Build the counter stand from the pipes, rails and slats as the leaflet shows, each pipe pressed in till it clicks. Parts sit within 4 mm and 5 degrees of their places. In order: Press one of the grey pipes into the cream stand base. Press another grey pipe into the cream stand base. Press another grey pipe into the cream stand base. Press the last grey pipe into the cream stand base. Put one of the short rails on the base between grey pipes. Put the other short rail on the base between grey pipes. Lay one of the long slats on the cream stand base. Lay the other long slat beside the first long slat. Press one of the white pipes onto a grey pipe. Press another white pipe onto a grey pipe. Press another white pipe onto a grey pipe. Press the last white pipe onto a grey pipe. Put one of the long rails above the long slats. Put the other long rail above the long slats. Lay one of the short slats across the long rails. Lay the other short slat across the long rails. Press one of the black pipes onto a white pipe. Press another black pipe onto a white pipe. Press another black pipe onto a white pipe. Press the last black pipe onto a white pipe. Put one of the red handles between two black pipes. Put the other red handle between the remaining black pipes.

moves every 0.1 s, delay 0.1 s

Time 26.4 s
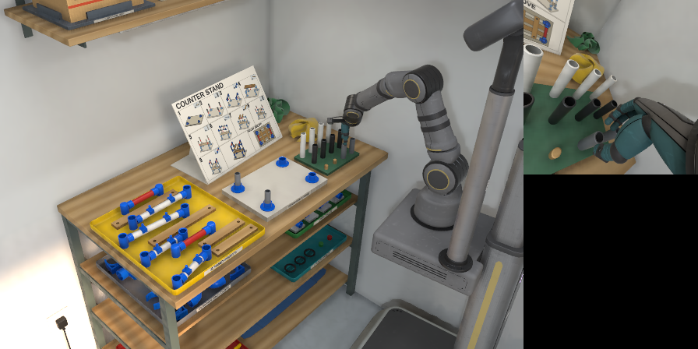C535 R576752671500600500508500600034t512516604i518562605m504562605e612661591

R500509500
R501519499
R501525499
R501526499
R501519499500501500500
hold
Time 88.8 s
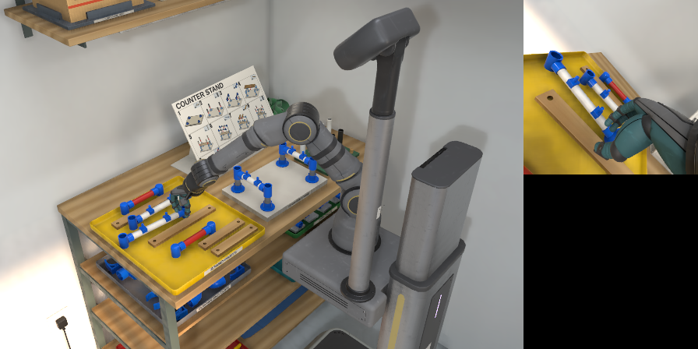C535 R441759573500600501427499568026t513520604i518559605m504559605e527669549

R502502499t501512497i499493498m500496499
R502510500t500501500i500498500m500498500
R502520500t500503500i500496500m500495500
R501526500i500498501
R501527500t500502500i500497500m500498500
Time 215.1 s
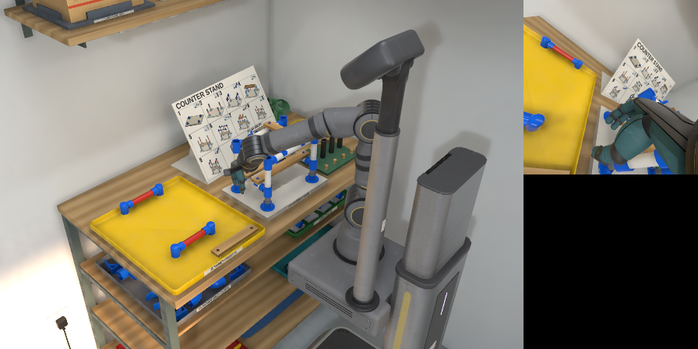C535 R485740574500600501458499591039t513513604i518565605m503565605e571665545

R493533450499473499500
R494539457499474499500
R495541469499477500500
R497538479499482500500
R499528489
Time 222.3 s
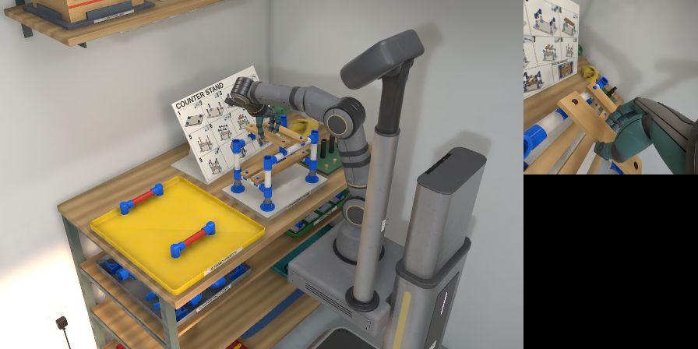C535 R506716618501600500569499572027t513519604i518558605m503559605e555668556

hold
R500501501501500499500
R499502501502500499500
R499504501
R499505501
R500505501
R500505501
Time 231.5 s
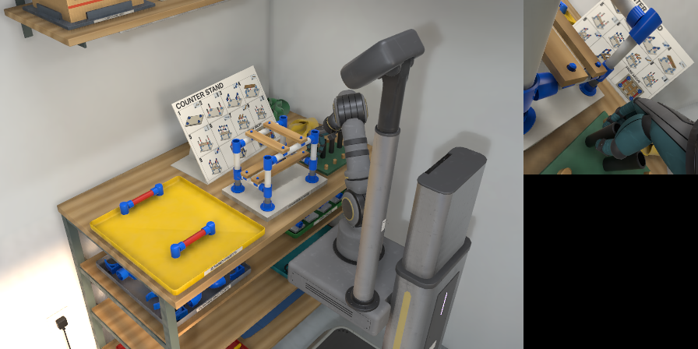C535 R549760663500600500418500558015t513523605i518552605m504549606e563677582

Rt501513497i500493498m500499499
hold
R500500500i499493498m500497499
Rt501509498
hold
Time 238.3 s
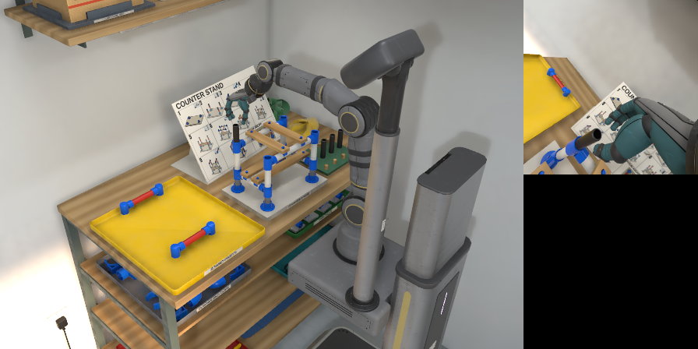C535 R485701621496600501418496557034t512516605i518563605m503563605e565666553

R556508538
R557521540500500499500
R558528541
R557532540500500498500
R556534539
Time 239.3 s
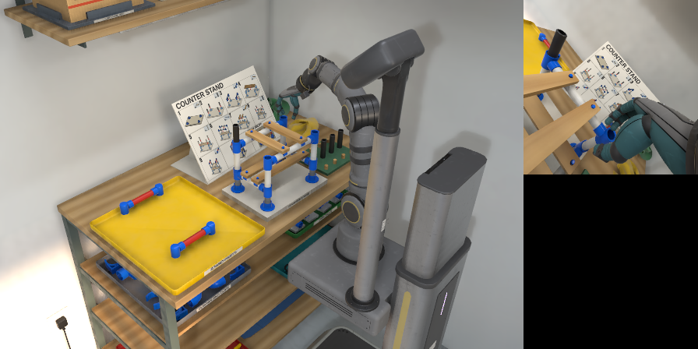C535 R527718651498600500418498557034t512516605i518563605m503563605e565668563

R562534542500500499500
R559538538
R553543534500500499500
R544550528
R534554522500500499500
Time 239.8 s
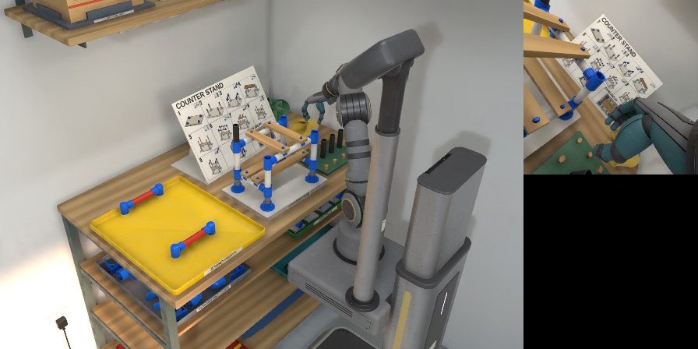C535 R548730665499600500418499557034t512516605i518563605m503563605e563673576

R524552515
R515545509
R508531504501501499500
hold
R501507500
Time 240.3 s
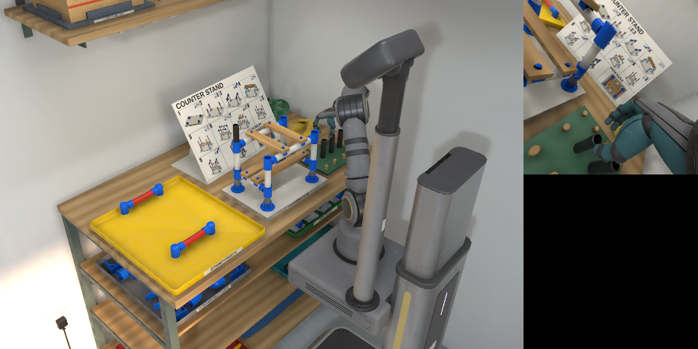C535 R558749671500600500418500557034t512516605i518563605m503563605e565679586

hold
hold
hold
R499511501
R500521501
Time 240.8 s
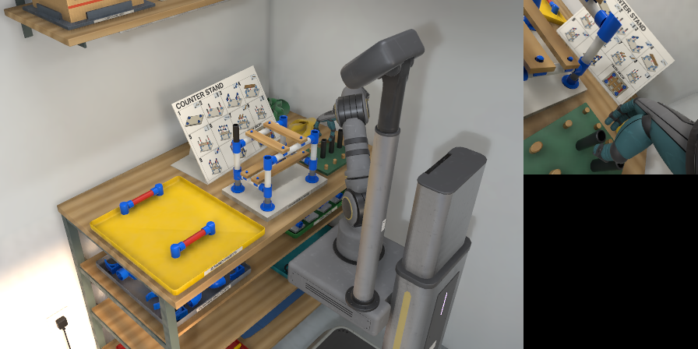C535 R558750671500600501418500557034t512516605i518563605m503563605e565679586

R500528502499499500500
R500527502
R500520501
hold
hold
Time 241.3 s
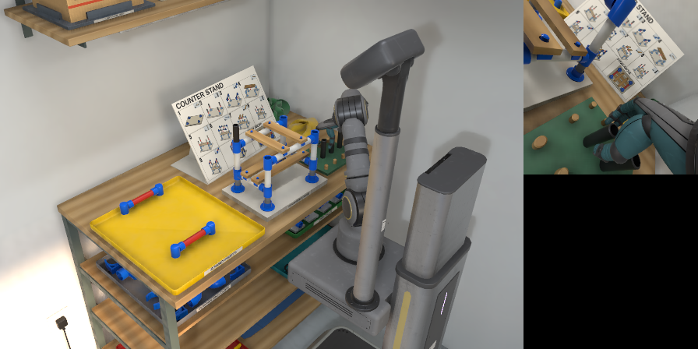C535 R558759672500600500418500557034t512516605i518563605m503563605e565682589

hold
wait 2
R500500500t500506500i500495500m500495500
hold
R499500499t500506500i500495500m500495500
Rt500505500i500495500m500495500
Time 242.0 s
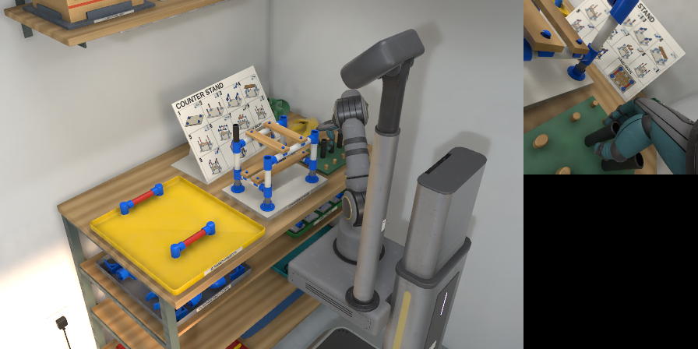C535 R558760672500600500418500557026t512521605i518559605m503559605e565682589

R499500500t500505500i500495500m500495500
Ri500495500m500495500
Rt500505500i500494500m500495500
R500500500t500500499i499499500m500495500
Rm500495500
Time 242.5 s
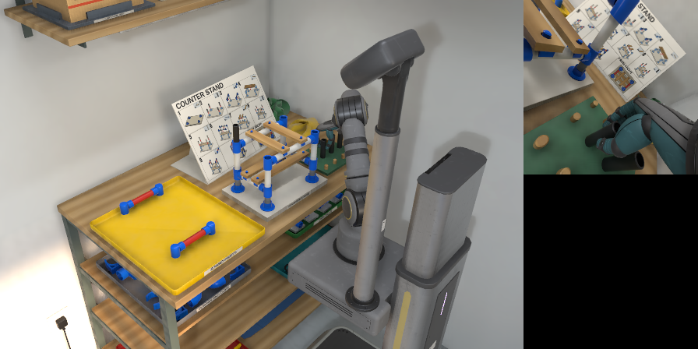C535 R558760672500600500418500557015t512525605i518553606m503552605e565682589

Rt500500499m500495500
Rt501505499i500495499m500500499
Rt501511498i500492498m500500499
R500498500t501510498i500493498
R500491500t501510498m501498499
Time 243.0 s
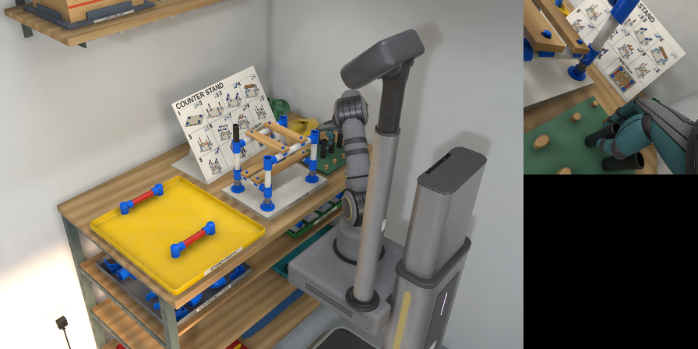C535 R558760672500600500418500557013t513526604i518552606m503550605e565682589

R500480500500501500500i500492498
R499463499500503500500
R497449496500506500500t501510497
R492438489500509500500
R486433481500512500500
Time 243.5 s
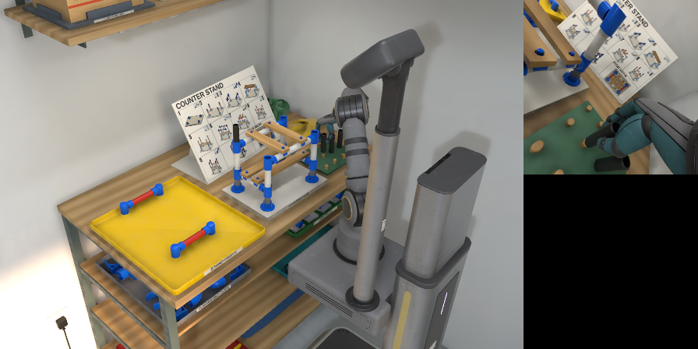C535 R558751671500600500419500559012t512526604i519552606m504550605e565679586

R479434472500514500500
R474437465500515500500t502511497i499491497m500497499
R470442458500515500500t502512496i499490496
R468446454500515500500t502513496m500496498
R467449450500515500500
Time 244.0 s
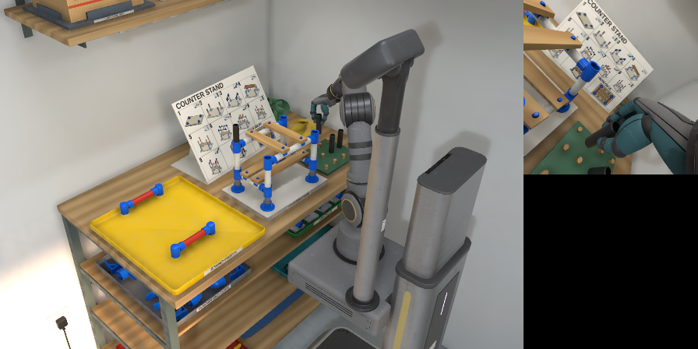C535 R549725659501600500432500573012t512526604i519552606m504550605e567667562

R466451448500515500500
R465456445500516500500m500497499
R463460442500516500500
R460467439500516500500
R458472438500516500500
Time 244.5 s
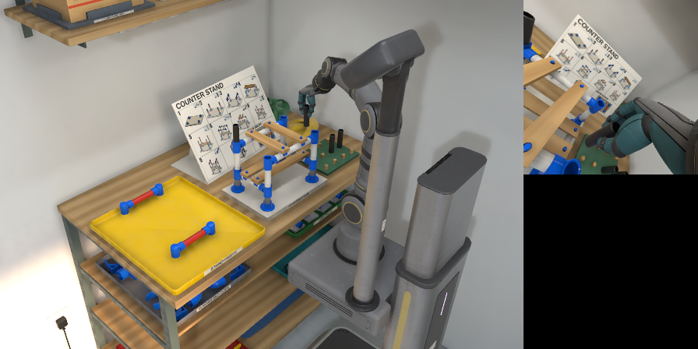C535 R537709641501600500446500584012t512526604i519552605m504549605e578665546

R457481437500516500500
R456490437500516500500t503514496i498490497
R457500436500516500500
R458506436500516500500
R460511438499515500500
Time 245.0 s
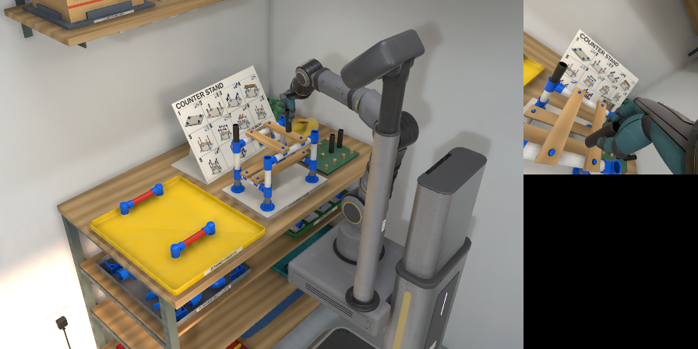C535 R521702616501600501464499593011t513527604i518552606m504549605e583667534

R463513443499514500500
R470515456499511501500
R478517469500508501500t501513496i500488496
R487514483
hold
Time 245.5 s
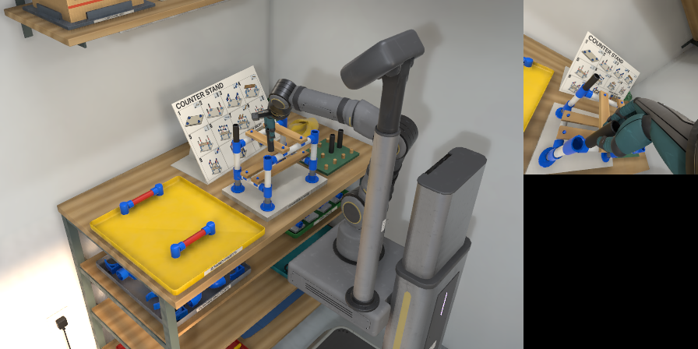C535 R507708595501600501482499598011t513527604i517553606m504549605e582667530

R497503498499501500500
hold
hold
R500500501
hold
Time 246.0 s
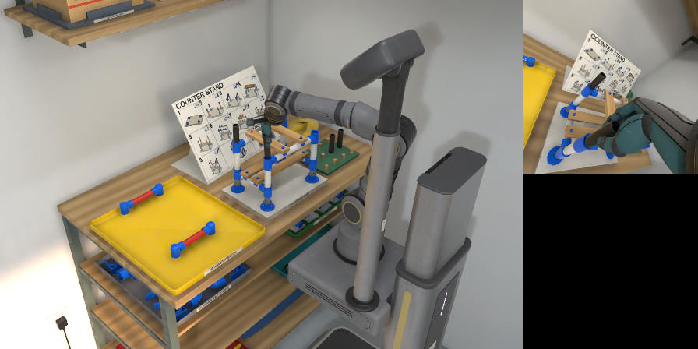C535 R506709593501600500483500599011t513527604i518552606m504549605e582667531

hold
hold
R500500502
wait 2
R501500502501500501500t501510497i499489497m500499500
R503500503502500504500t501509498i499490497
R504501503503500505500t501507498i499491497
R504503503t501505499i500494498m499500500
R502504502t501505499m500501500
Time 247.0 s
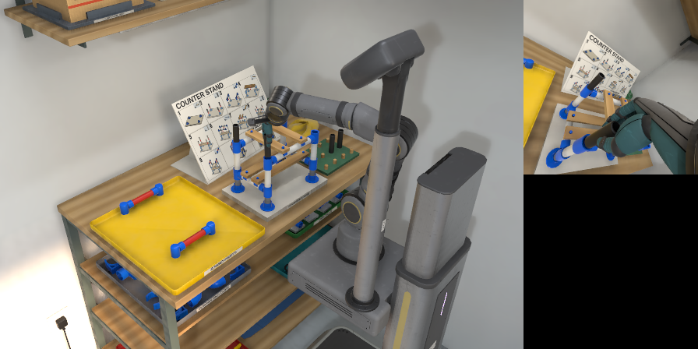C535 R507709594497600502483497599012t513526605i517552606m504549605e583668529

R501506502501500501500
R500506502t501505499i500496499m500500499
R499507502
R499507502m500499500
R499507502
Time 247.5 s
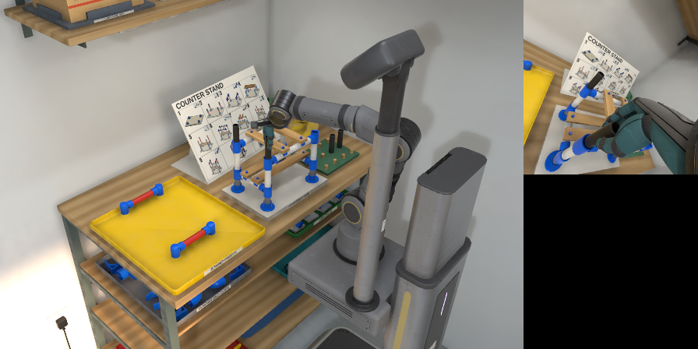C535 R507711594496600503483496598013t513525605i518552606m503550604e584668528

R500507502
R500507501
R500508501
R499508501
R499506501
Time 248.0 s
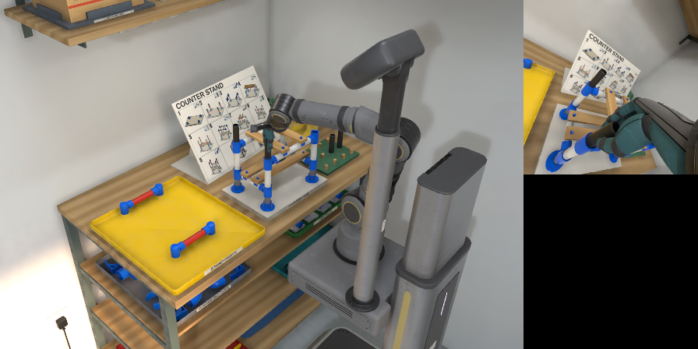C535 R507714594496600503483496598013t513525605i518552606m503550605e584668528

R499504501
hold
Ri499495498
Rt501506498i499494498
Rt501507498
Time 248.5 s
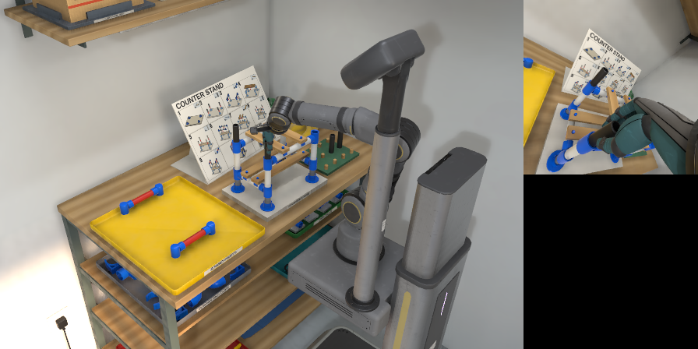C535 R507715594496600503483496598013t513526605i518552606m503550605e584668528

hold
Rt501503499i500497499
R500500502t500500501i500499500
Rt500499500i500501500m500501500
R500499501t500498500i500502500m500502500
Rt500498500i500503500m500503500
R500498501t500497500i500503500m500504500
R500493501t500493500i500507500m500509500
R500484501i500508499m500510500
R500470502500499500500
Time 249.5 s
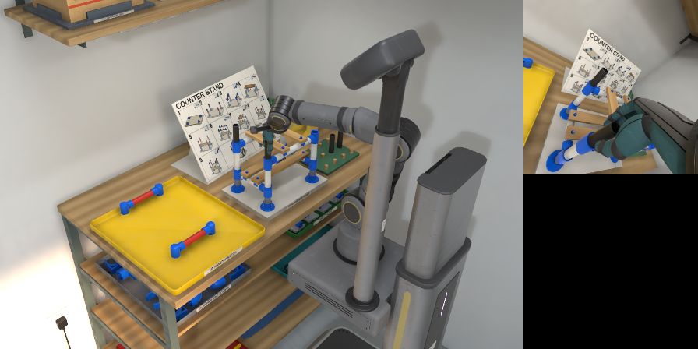C535 R507714595496600503483496598025t512520605i518558606m503556605e584668528

R501456505499498500500i500503500
R506451514499497499500
R517455530499496499500
R528469545500496499500
R537488556500495499500
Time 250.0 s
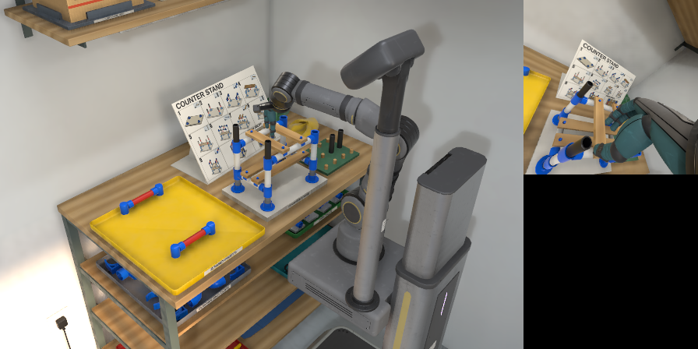C535 R511698601496600502479497598033t512517605i518563606m503562605e583667531

R541504560500495499500
R541516560500495499500
R541522559500496499500
R540525558500496499500
R541528558500496499500
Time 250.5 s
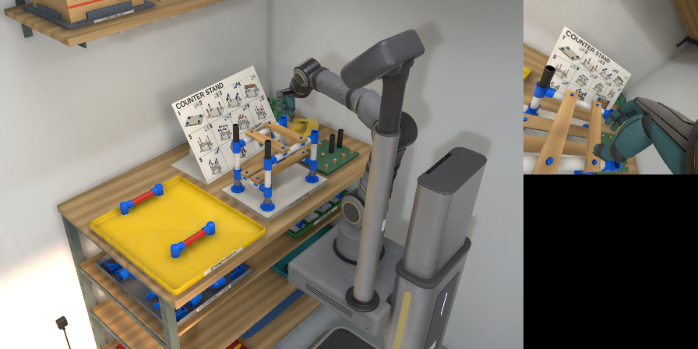C535 R526702623497600501473498596033t512517605i518563606m503562605e582666536

R541531559500496499500
R541535558500496499500
R540538557500496499500
R538540555501496499500
R537541553501496499500
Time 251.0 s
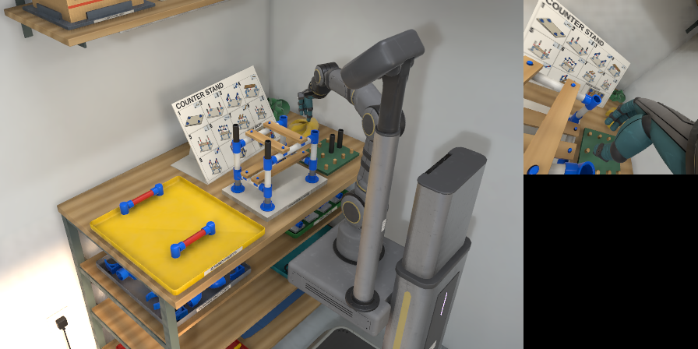C535 R539714643498600500468499595033t512517605i518563606m503562605e577665544

R537542553501496499500
R538542553500496499500
R539544552500496499500
R539545549500496499500
R538545547501496500500
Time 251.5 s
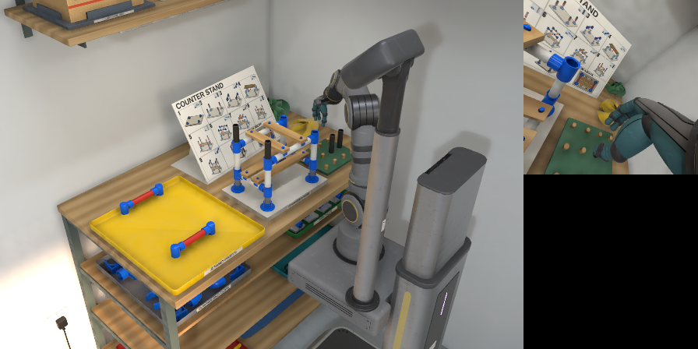C535 R555732665500600499462500593033t512517605i518563606m503562605e566668566

R536544545501496500500
R531542541501496500500
R523538532
R515530522500498500500
R507520512
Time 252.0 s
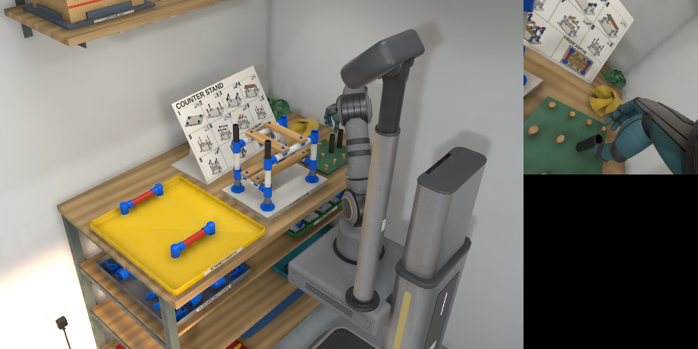C535 R566746679500600500458500591033t512517605i518563606m503562605e565676581

R503510506
hold
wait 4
R499499500
R499499499
hold
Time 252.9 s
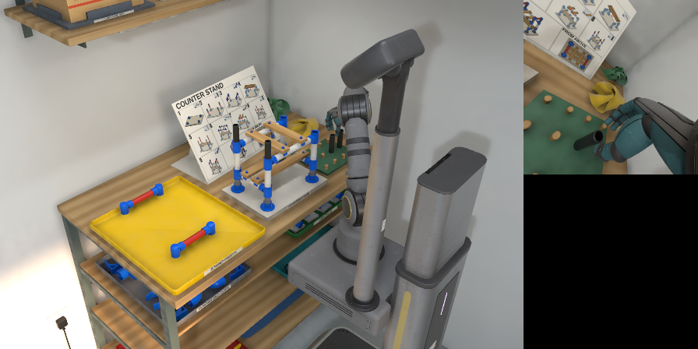C535 R567749681500600500458500591033t512517605i518563606m503562605e566679585

hold
hold
R499507500
R499514499
R499523499
R499527500501500500500
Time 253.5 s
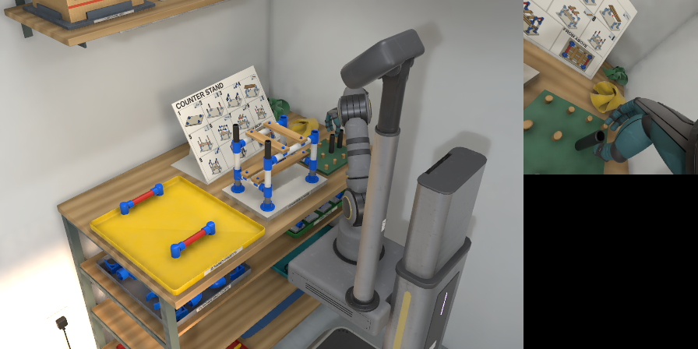C535 R566751681500600500458500591033t512517605i518563606m503562605e566679585

R498526500
R498521500
R499513500
R499507500
hold
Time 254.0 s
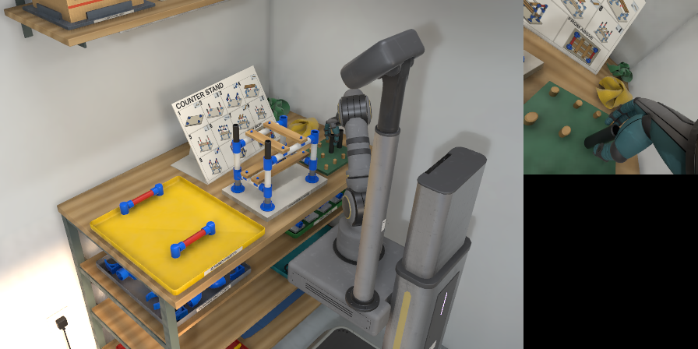C535 R566759680500600501458500591033t512517605i518563606m503562605e567680588

hold
hold
R501501500t500505500i500497500m500498500
Rt500507500i500494500m500495500
R502501499
Rt500506500i500494500m500495500
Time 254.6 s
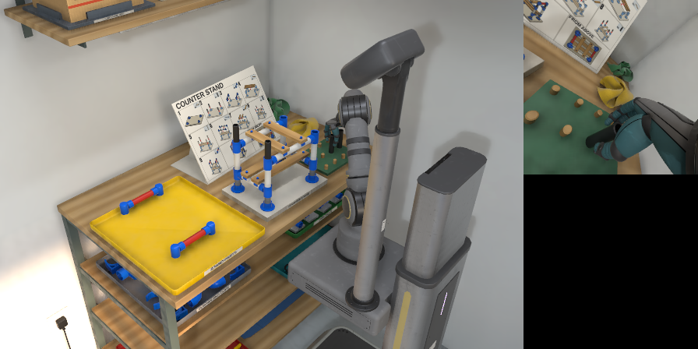C535 R566760681500600501458499591026t512521605i518559606m503559605e567681588

Rt500505500i500494500m500495500
Rt500505500i500494500m500495500
Rt500506500i500494500m500495500
Rt500500499i500499499m500495500
Rm500495500
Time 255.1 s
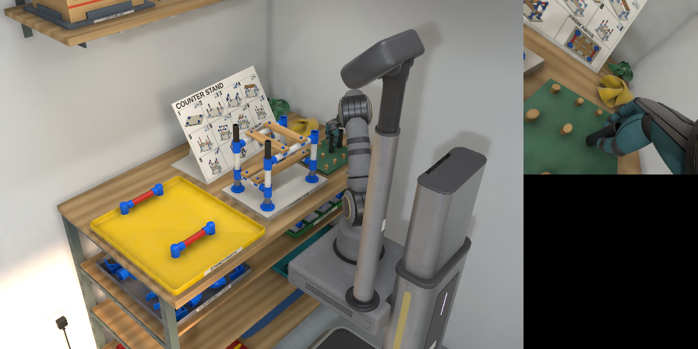C535 R566760680500600501458499591015t512526605i518553606m503553605e567681588

Rm500495500
Rt501505499i499497500m500500499
Rt501510498i499494499m500500499
R499498500
R500491500t501509498i500494498m500498499
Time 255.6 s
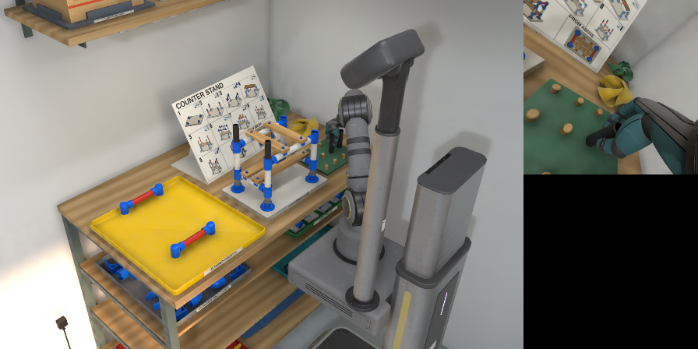C535 R566761680500600501458499591013t512526604i518553606m503550605e567681588

R500480500t501510498i500493498m500497499
R499465499i500492498
R496452498t501510497
R488442494t501511497
R479437490i499492497
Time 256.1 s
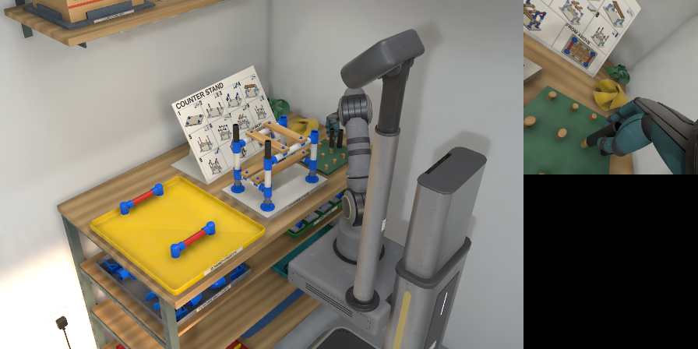C535 R566750680500600501458499591012t512527605i518553606m503550605e566677583

R470435486i499491497
R464436484
R459439482t501512496
R456443480m501496498
R453447478t502513496i499490497
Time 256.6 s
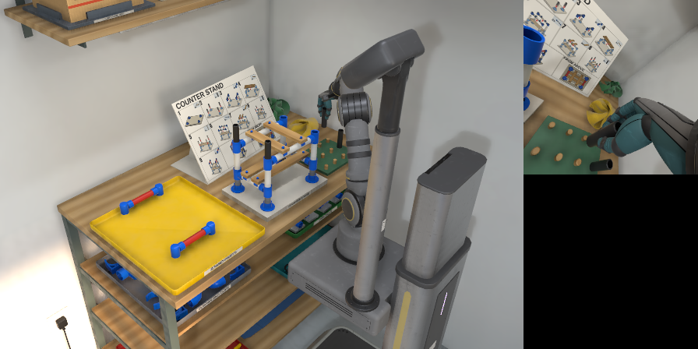C535 R554726674500600501458499591012t511527605i518553606m503550605e564671573

R449450475
R445456474t502514496
R442462473500499500500
R441473474
R443483476
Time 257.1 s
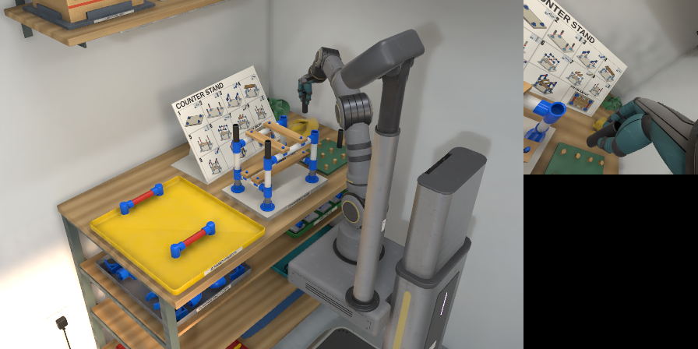C535 R534709665500600501458499591012t512527605i518553606m504550605e562669565

R455499481
R469511487
R483514493t502512496i500491497m500497499
Rt502509497i500492497m500498499
hold
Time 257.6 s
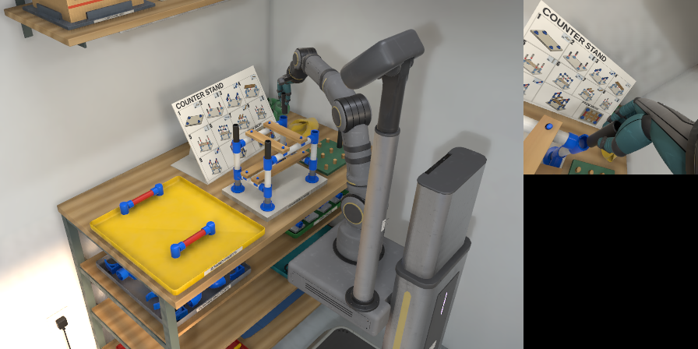C535 R520709658500600501457499590012t512527605i518553606m504550605e560668563

Rt502510497i499493498
hold
hold
R501500500500500501500t502509498i500494498
R503500499500501502500t502508498m500499500
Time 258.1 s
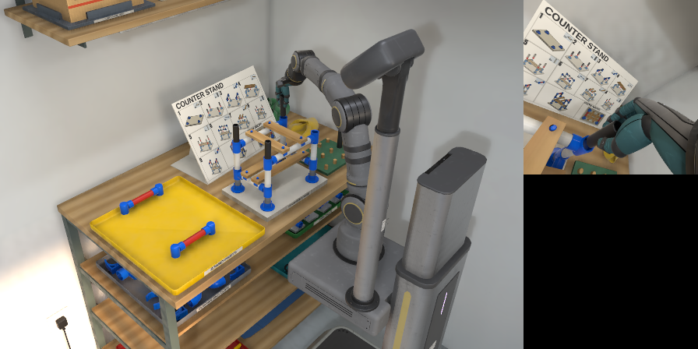C535 R519710658500600501457499590012t512527604i518553606m504550605e560668562

R503501499t502507499i500495499
R503503499500501502500t502506499
R501505499
R501506499
R500506499t501505498i499495498
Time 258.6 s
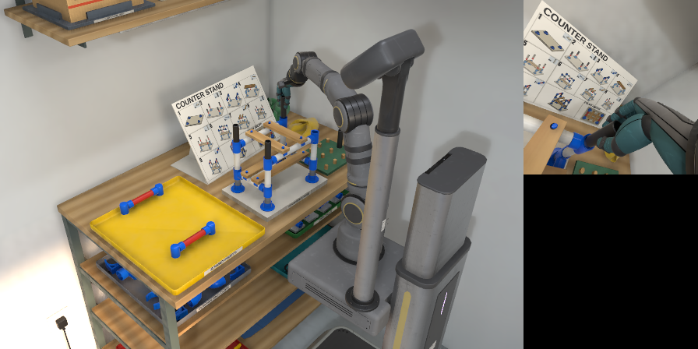C535 R520711658498600501458498591013t512526605i518553606m504551605e561668561

R501506500
R501506501
R501506501i500496499
R501507501
R500507500
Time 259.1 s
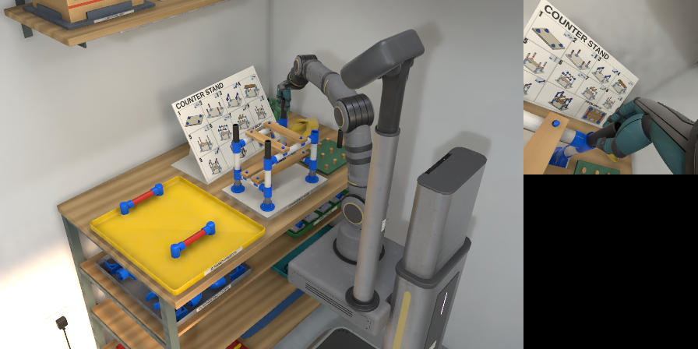C535 R520713658498600501458498591013t512526604i518553606m504550605e562668561

R500507500t501505499
R500506500
R501505500
hold
hold
